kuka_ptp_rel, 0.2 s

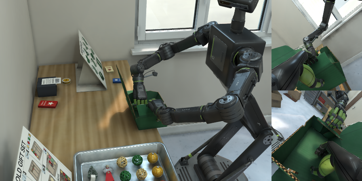R joints 49 31 -62 82 85 -65 -54, 473 -73 817, 0 1 -100, 1 100 1, 43, tips 15 18 124, 21 75 126, 4 75 125, -13 76 122, -28 78 110. L joints 74 51 -105 93 -13 37 73, 434 89 888, 3 -52 -85, -4 85 -52, 64, tips 15 -8 125, 21 -86 126, 3 -87 125, -13 -86 122, -27 -88 109. Torso joints 443. Base. Camera 805 1357 1791, -17 -85 -51, -98 19 2

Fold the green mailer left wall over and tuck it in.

R: GRIP(42.1)
L: PTP_REL {A1 1.85, A2 -0.31, A3 -2.00, A4 1.18, A5 -1.89, A6 -2.14, A7 2.08}
L: GRIP(61.3)
